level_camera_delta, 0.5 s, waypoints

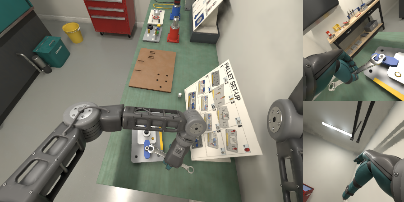R 199 -95 359, -13 37 92, 5 -92 38, 96, tips 15 -12 123, 21 106 124, 4 106 125, -13 107 122. L 77 614 65, -3 100 -3, 45 4 89, 12, tips 15 -32 124, 24 -59 126, 6 -60 125, -10 -43 56. Base. Head 6 60. Camera 1597, 0 87 50, 100 0 0

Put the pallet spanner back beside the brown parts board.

Ri500500500r500500500 L437475604500434500488t503475490i497512496m499509496r500500500 B500500500
